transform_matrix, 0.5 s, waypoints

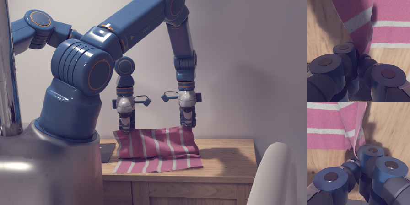R 516 -370 127, 0 -1 -100, 99 13 0, 0, tips 0 -4 116, 17 8 119, -17 7 119. L 475 -159 119, 0 1 -100, -99 -13 0, 0, tips 0 5 116, 17 -9 120, -18 -7 119. Camera -969 -538 496, 96 19 -19, 18 -98 -5
right matrix: -0.127 0.992 0.002 0.516 0.992 0.127 -0.006 -0.370 -0.006 0.001 -1.000 0.127; gripper: 0.000; thumb: 0.000 -0.004 0.116; index: 0.017 0.008 0.119; middle: -0.017 0.007 0.119
left matrix: 0.128 -0.992 0.003 0.475 -0.992 -0.128 0.009 -0.159 -0.009 -0.004 -1.000 0.119; gripper: 0.000; thumb: 0.000 0.005 0.116; index: 0.017 -0.009 0.120; middle: -0.018 -0.007 0.119

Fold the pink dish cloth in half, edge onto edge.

right matrix: -0.126 0.992 0.002 0.550 0.992 0.126 0.002 -0.365 0.002 0.002 -1.000 0.130; gripper: 0.001; thumb: 0.000 0.006 0.109; index: 0.015 0.000 0.116; middle: -0.016 0.001 0.116
left matrix: 0.128 -0.992 0.003 0.508 -0.992 -0.128 0.001 -0.154 0.000 -0.003 -1.000 0.124; thumb: 0.000 -0.006 0.109; index: 0.016 0.000 0.116; middle: -0.015 0.000 0.116
